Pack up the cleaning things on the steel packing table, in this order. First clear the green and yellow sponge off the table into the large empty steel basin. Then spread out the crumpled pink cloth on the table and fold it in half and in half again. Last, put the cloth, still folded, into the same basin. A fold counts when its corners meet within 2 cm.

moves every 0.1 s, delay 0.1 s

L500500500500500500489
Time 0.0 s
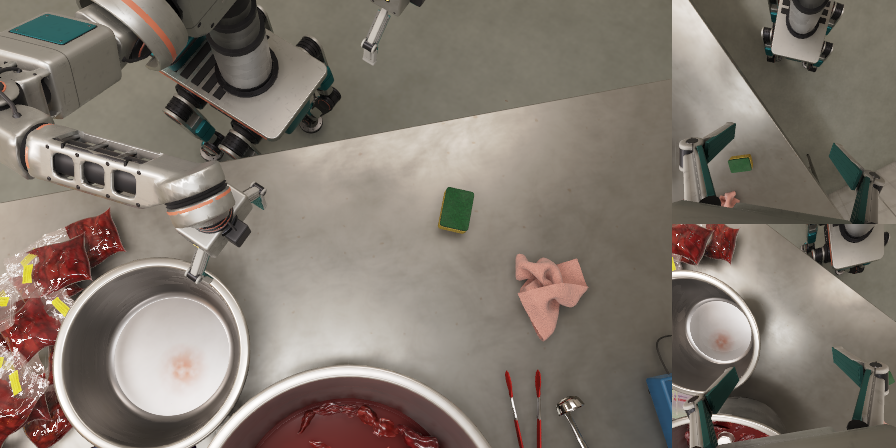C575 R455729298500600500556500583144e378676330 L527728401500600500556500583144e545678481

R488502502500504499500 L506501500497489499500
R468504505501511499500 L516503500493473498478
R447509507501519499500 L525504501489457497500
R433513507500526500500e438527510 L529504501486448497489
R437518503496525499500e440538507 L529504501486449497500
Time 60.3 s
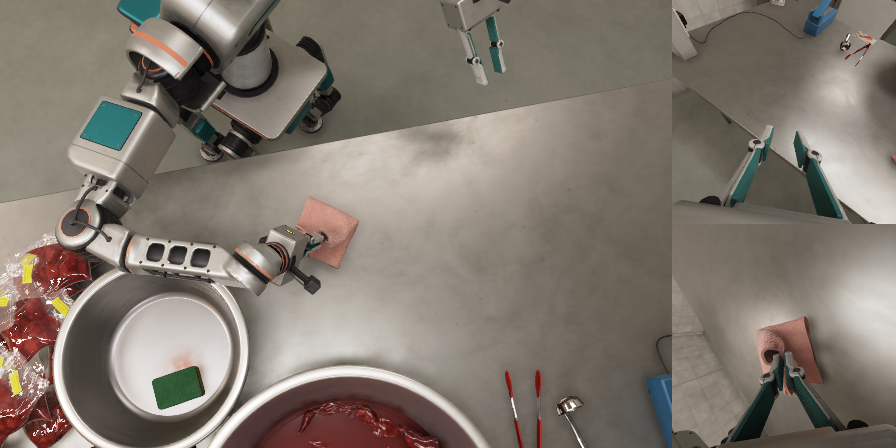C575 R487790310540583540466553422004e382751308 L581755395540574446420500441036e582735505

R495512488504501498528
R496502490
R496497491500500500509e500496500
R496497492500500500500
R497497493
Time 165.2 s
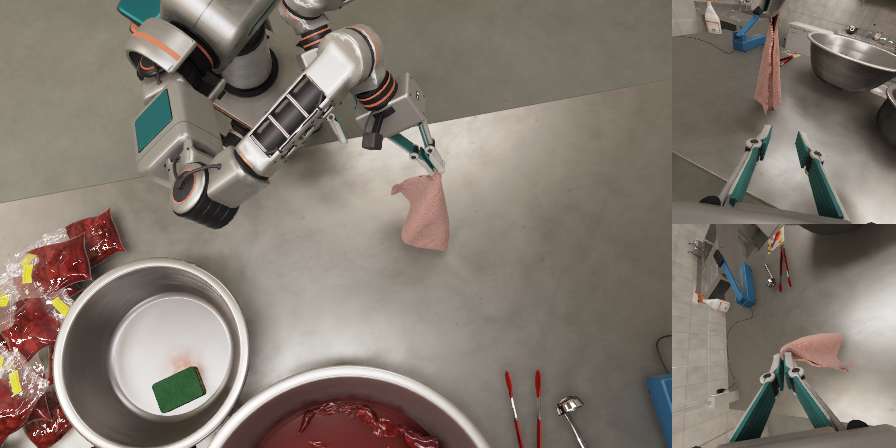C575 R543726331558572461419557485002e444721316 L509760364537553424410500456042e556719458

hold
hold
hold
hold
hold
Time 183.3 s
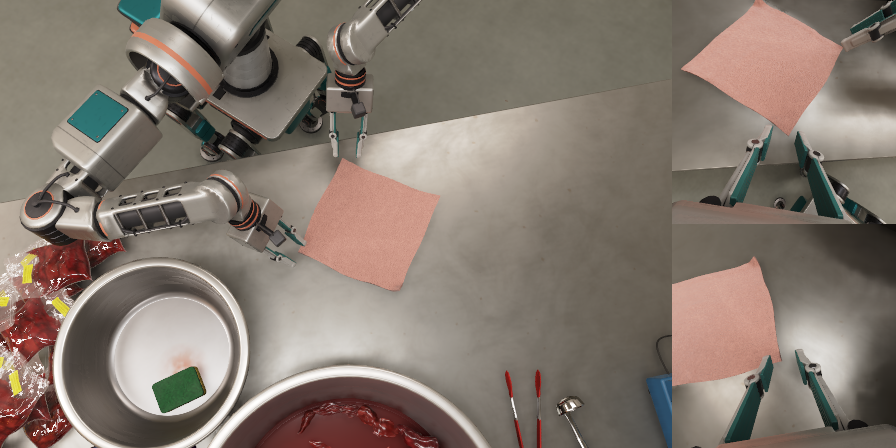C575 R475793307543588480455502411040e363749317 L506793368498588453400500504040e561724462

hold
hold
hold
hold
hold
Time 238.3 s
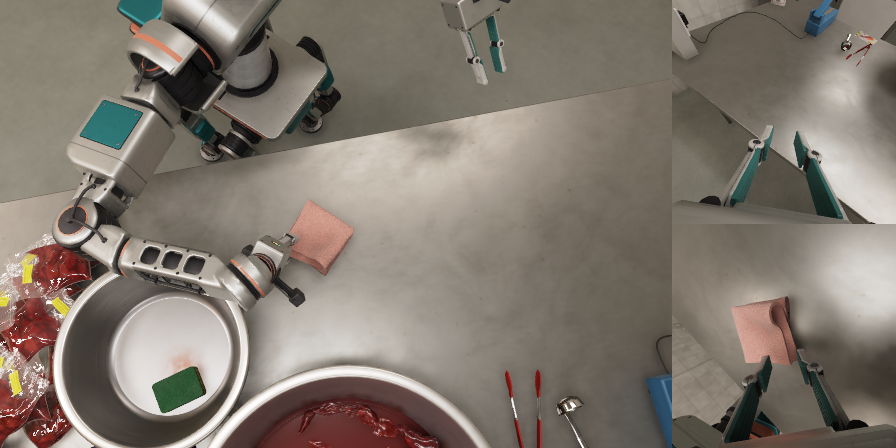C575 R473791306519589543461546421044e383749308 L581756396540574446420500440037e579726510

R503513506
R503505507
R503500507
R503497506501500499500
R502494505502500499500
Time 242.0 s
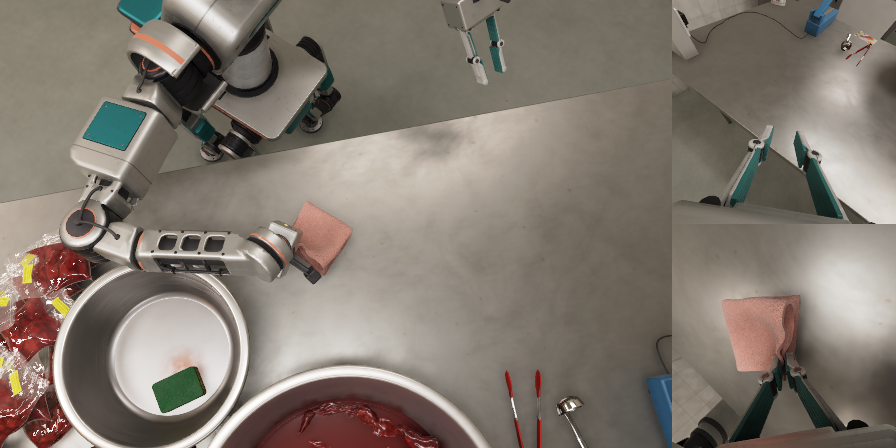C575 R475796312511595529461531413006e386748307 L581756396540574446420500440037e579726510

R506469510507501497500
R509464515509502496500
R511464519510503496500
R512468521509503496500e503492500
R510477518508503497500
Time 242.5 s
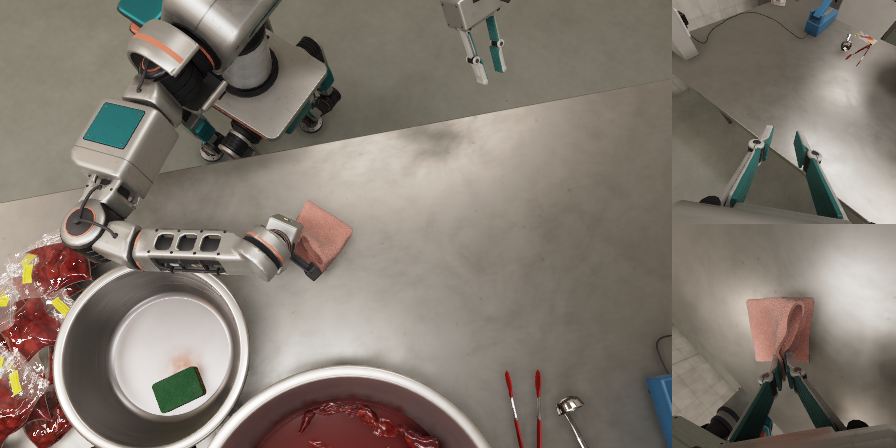C575 R479783318517591539461542418006e388746307 L581756396540574446420500440037e579725510

R507487512506503497500
R499503502507502497500
R493517492509501495500
R489527485512501494500
R488531482513501493500
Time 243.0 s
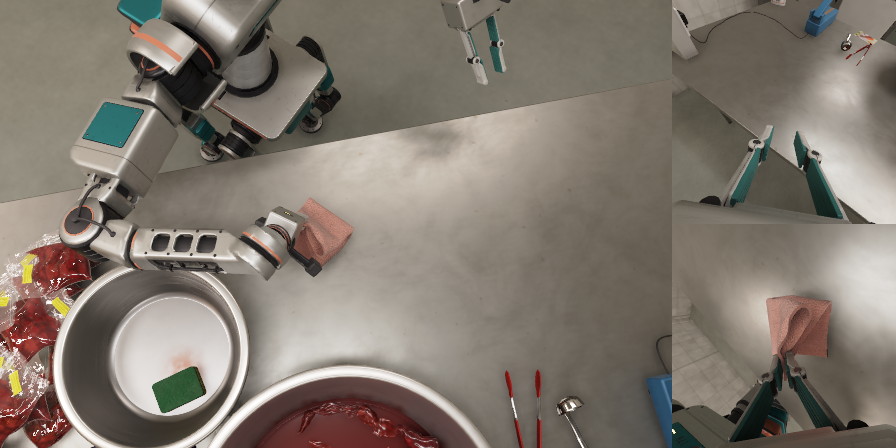C575 R479783319521586546461550423006e385748307 L581756396540574446420500440037e579725510

R490530485513500494500
R492528488511500494500
R495521492508500496500
R497515495505500497500
hold
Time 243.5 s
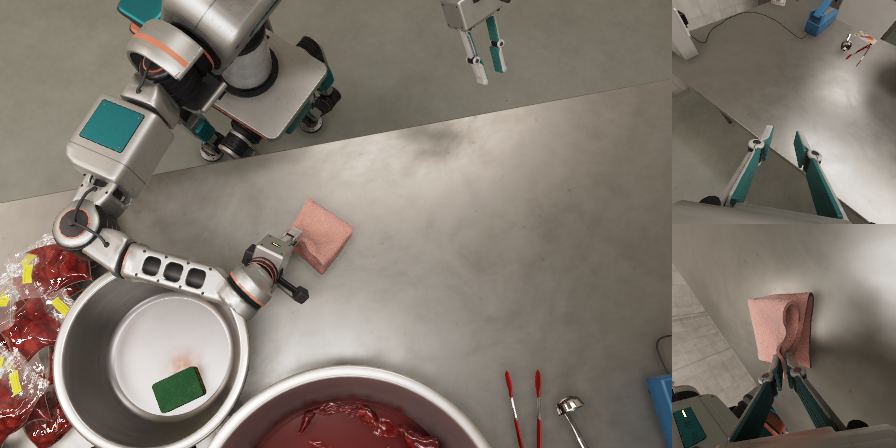C575 R476793314528577558465564432006e380753308 L581756396540574446420500440037e579725510

R499505499
hold
hold
hold
R501492502
R503484504499500501500
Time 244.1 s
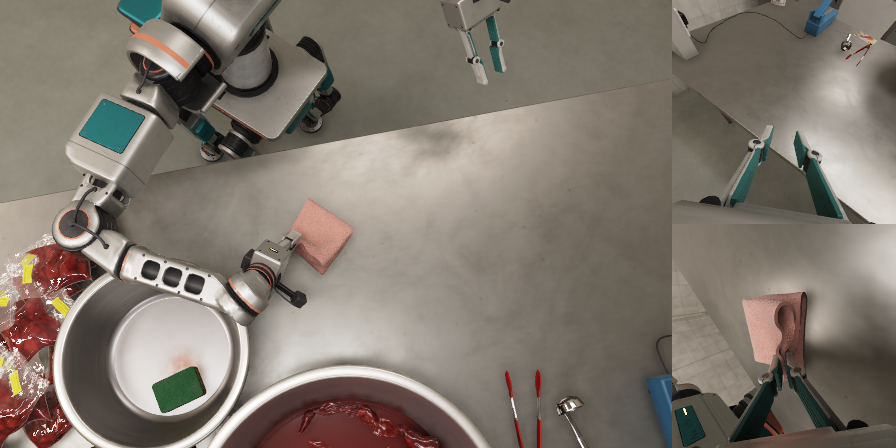C575 R476795314528576559466565433006e380753309 L581756396540574446420500440037e579725510

R506475508497500501500
R507472511496500502500
R506478510496500502500
hold
hold
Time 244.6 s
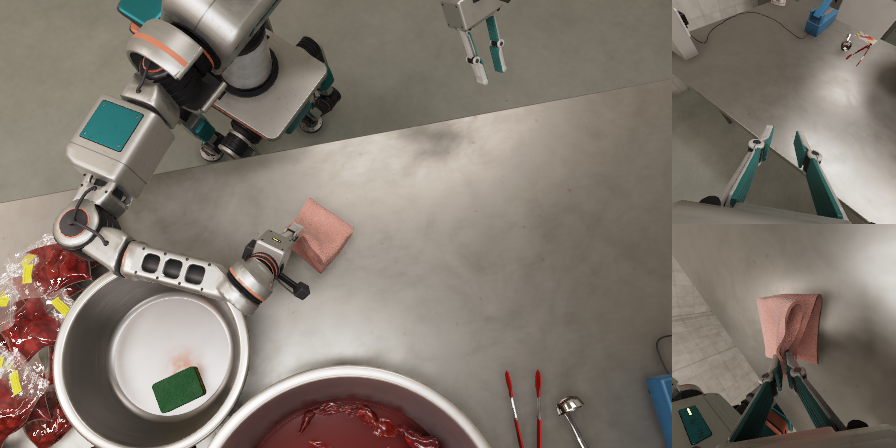C575 R478787317527579556464562430006e382751308 L581756396540574446420500440037e579725510

hold
hold
R497509495502500499500
R494518491
R493524489
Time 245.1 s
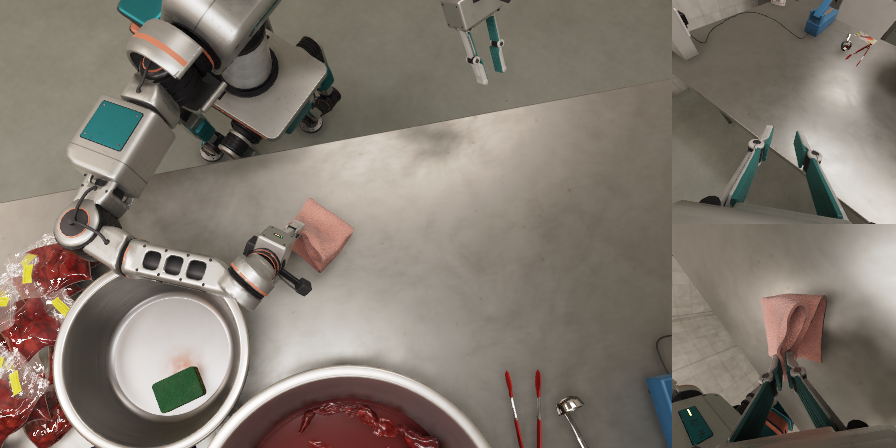C575 R477789316527578556464563431006e382751308 L581756396540574446420500440037e579725510

R494523490
R496517494
R497512496
hold
hold
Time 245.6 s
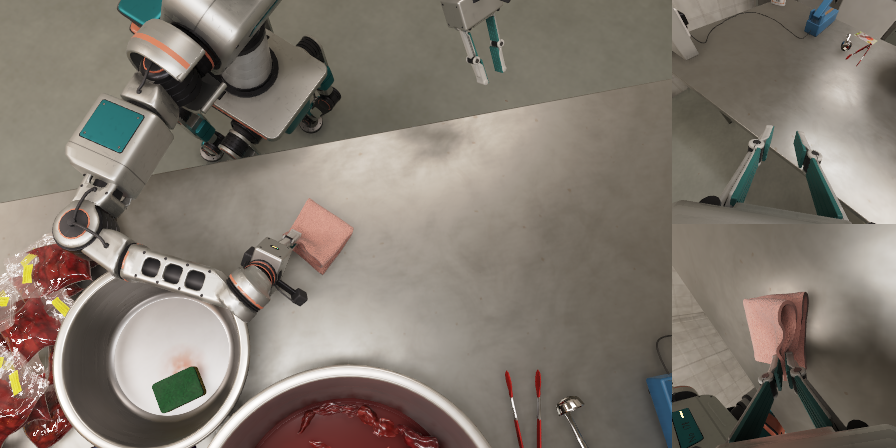C575 R475794314527578557465563431006e380753309 L581756396540574446420500440037e579725510

hold
R500501500
hold
hold
R500500500500500500511
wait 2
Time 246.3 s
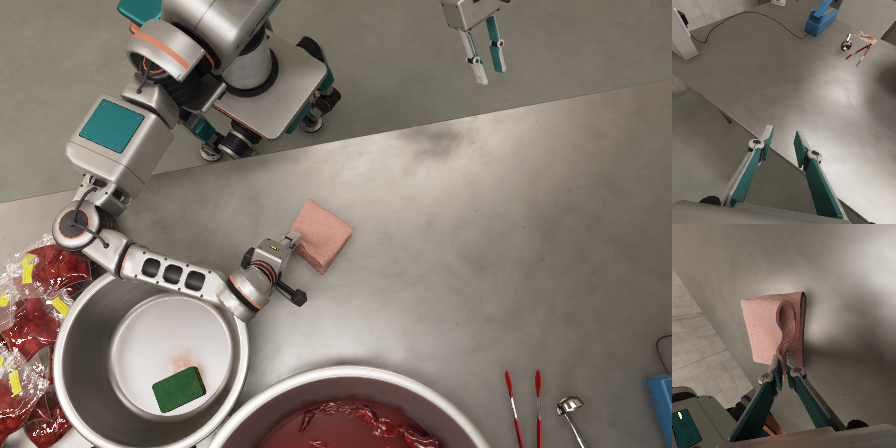C575 R475795313527578557465563431009e380753309 L581756396540574446420500440037e579725510

hold
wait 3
R500499499
R499498498
R499497497499500501500
R497495494498500501500
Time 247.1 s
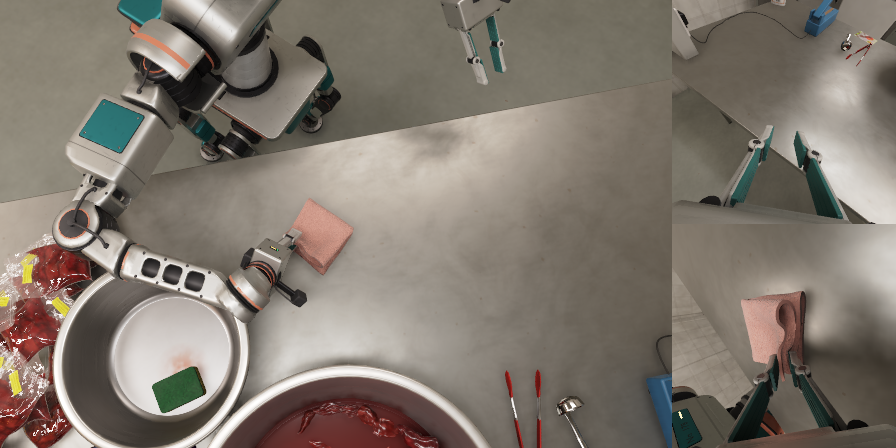C575 R475794313527578556465563431018e380753308 L581756396540574446420500440037e579725510

R496491491496500502500
R494486487495500503500
R493482484493500503500
R493482485494500503500
hold
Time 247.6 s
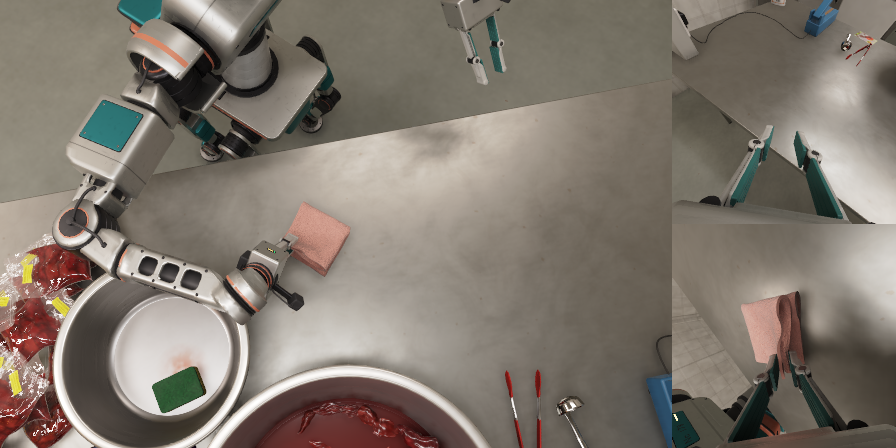C575 R473789308524583551462556426018e381751308 L581756396540574446420500440037e579725510

hold
R499498498499500501500
hold
hold
R500500500
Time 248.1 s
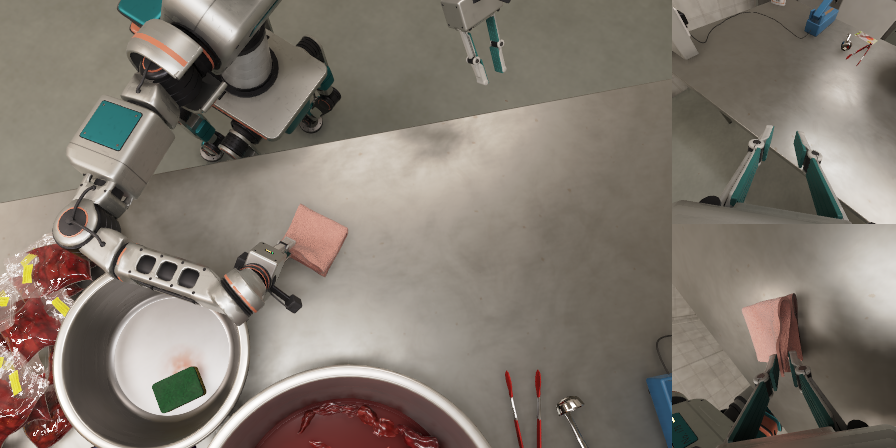C575 R472788307524584549462555426018e381751308 L581756396540574446420500440037e579725510

R500501500500500500491
R500501501500500500491
R500501501500500500491
hold
R501498504499499500500
R504494511499498501492
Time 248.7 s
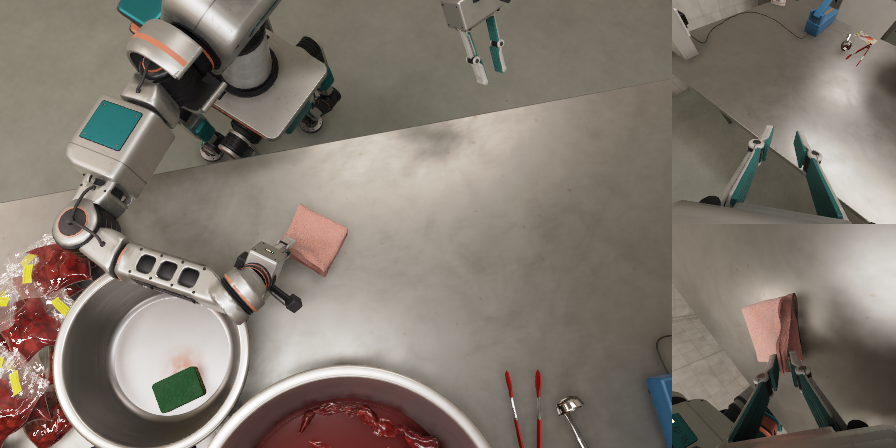C575 R472788307524584549462555426010e381751308 L581756396540574446420500440037e579725510

R506487519497498501500e503492499
R509480527496499502500
R510478530495499502500
R510481530496500502500
R506493520
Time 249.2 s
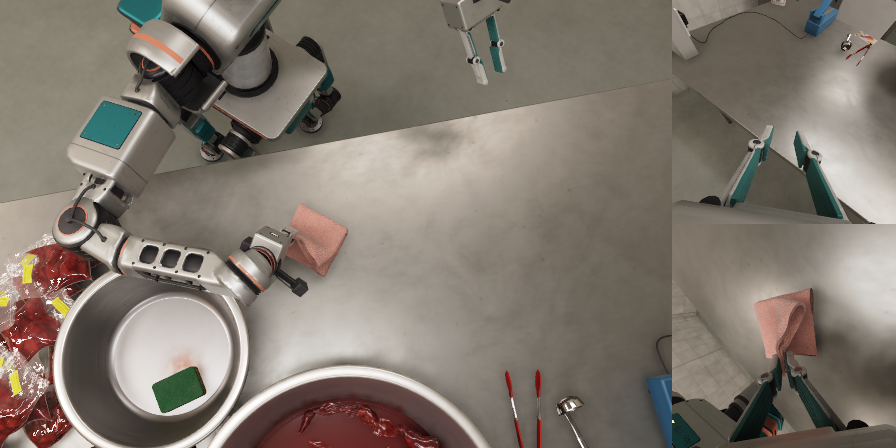C575 R475782315521586546462551423008e383748308 L581756396540574446420500440037e579725510

R500508505500500500500
R495520491502500499500
R492529484503500499500
R493530484
R494529487
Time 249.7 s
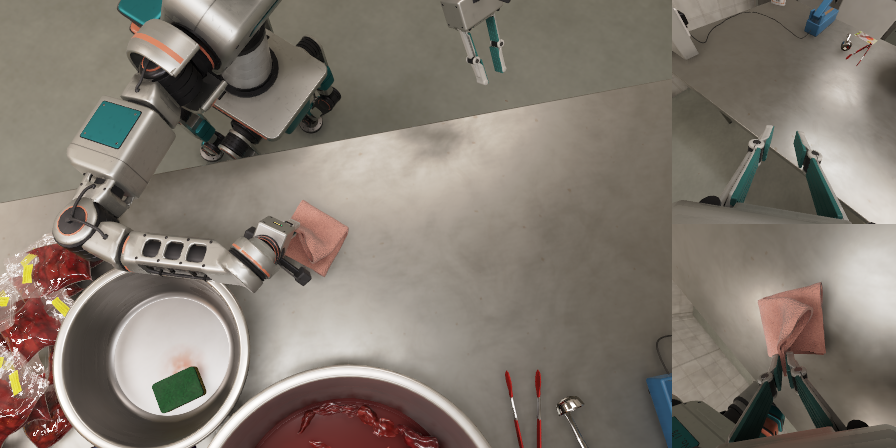C575 R474788315521586547462551423008e382750308 L581756396540574446420500440037e579725510

R496523491
R497517494500500499500
R499511497
hold
R500502499
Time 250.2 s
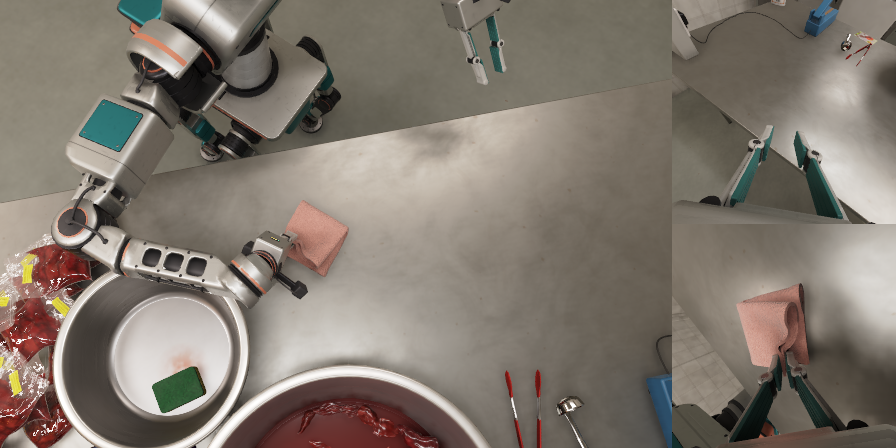C575 R473794313522585547462552423008e380752309 L581756396540574446420500440037e579725510

hold
hold
R502490503
R504479506
R508468511499499501500
R510464513498498501500
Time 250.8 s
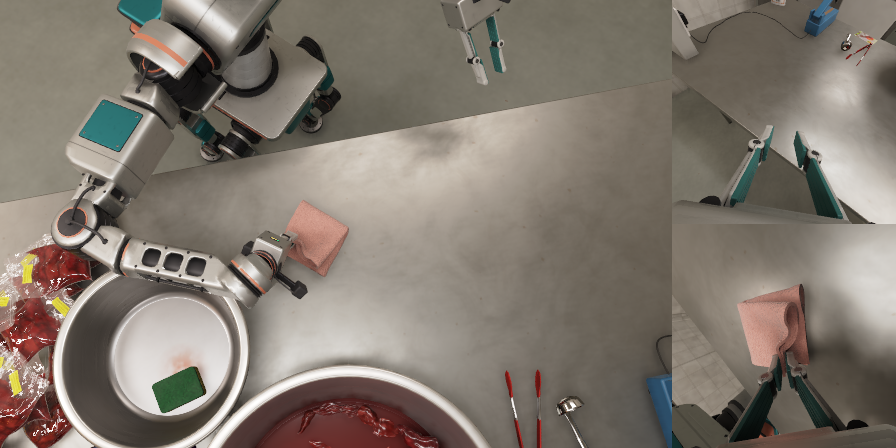C575 R474791313522586547462552423008e381751308 L581756396540574446420500440037e579725510

R510468513498497501500
R509476509499496501500
R503493499501496500500
R497509490
R493522483502498499500e495503501
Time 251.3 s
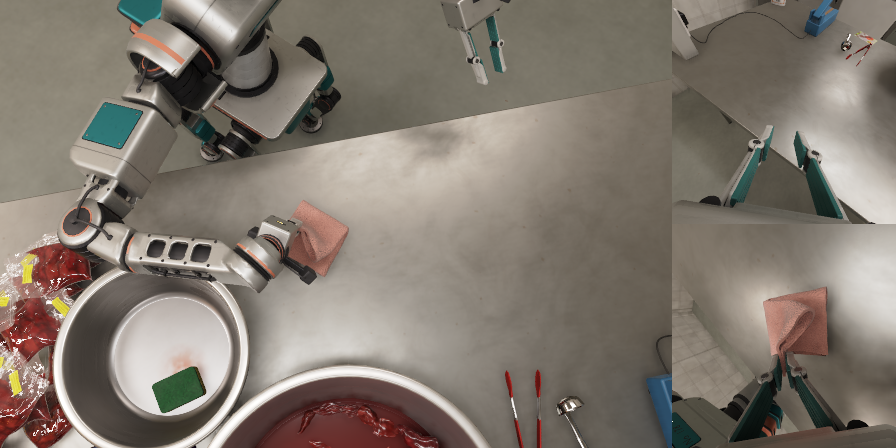C575 R477782316519586547465551421008e386748307 L581756396540574446420500440037e579725510

R492529482
R493528485
R495526489
R496521493
R498515495
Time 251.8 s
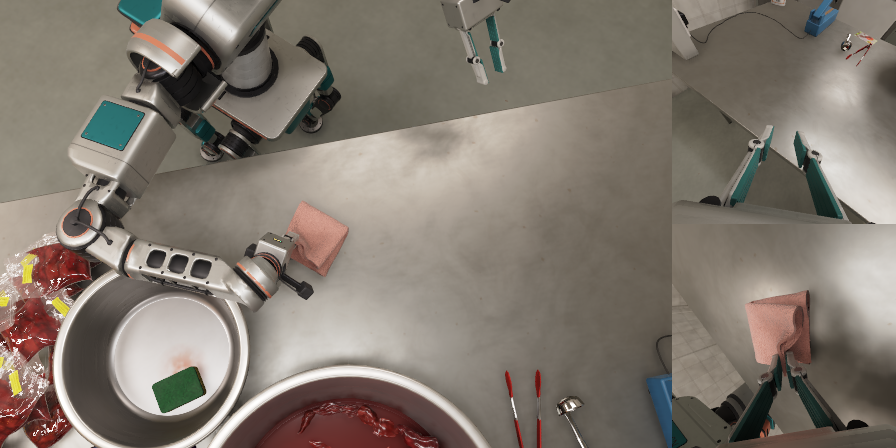C575 R474792311519585548466552421008e384750307 L581756396540574446420500440037e579725510

hold
hold
hold
hold
hold
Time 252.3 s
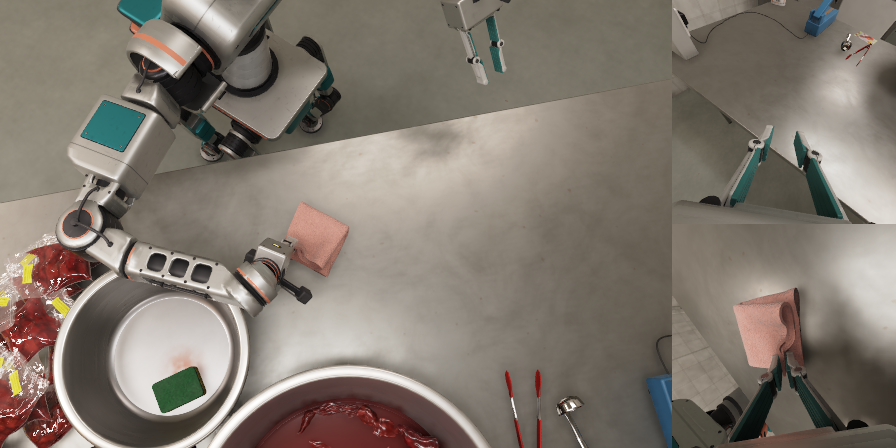C575 R474795310519586548466552421008e383750308 L581756396540574446420500440037e579725510

R500498500500500500508
R501496501500500500522
R501494501
R501493501500500500536
R500493500499500501500
R500493500498500501500
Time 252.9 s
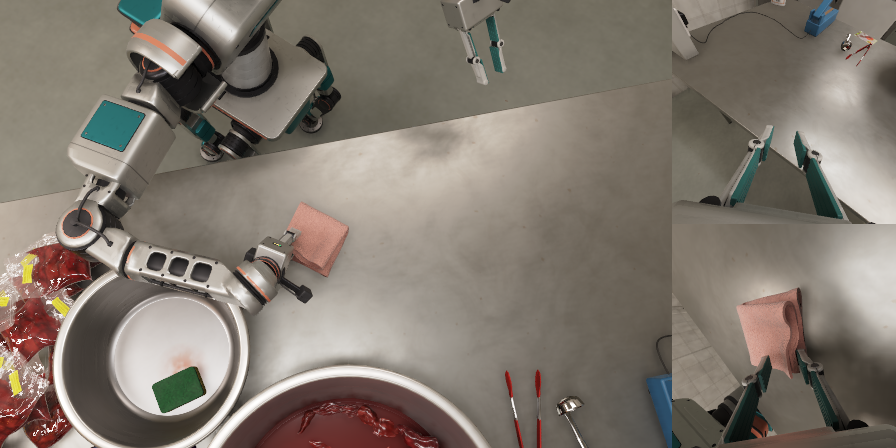C575 R474793310519586548466552421045e383750308 L581756396540574446420500440037e579725510

R499496497496500502500
R497499493494500503500
R495500489492500503500
R494501486491500504500
R494499486491500504500
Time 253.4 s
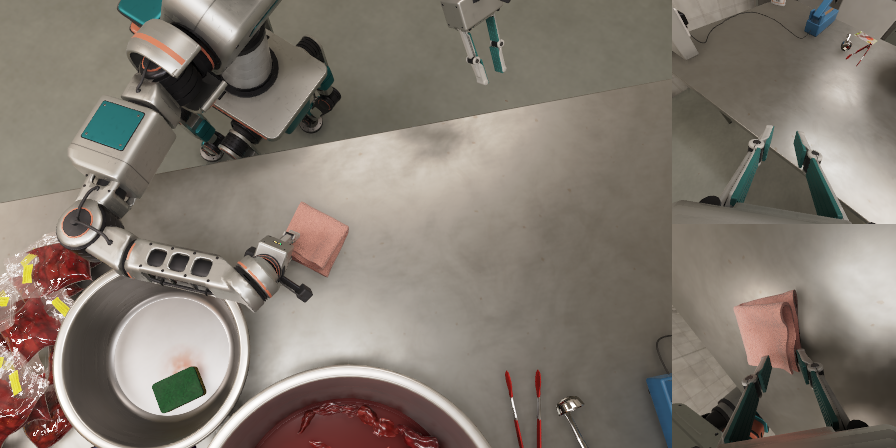C575 R473792307516590541465544418045e384749307 L581756396540574446420500440037e579725510

R494495486491500504500
R495485489491500504500
R496477491491500504500
R498479495
hold
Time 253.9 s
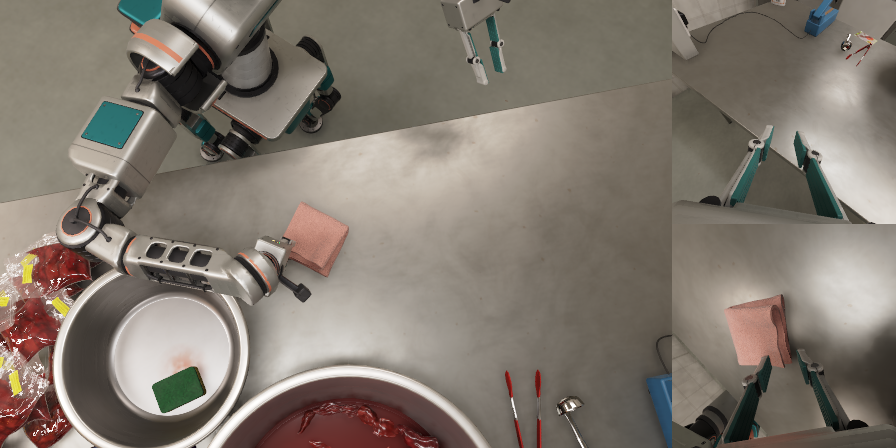C575 R471786303512595530463533413045e386746307 L581756396540574446420500440037e579725510

R500495499
hold
hold
hold
R500495505498512500500
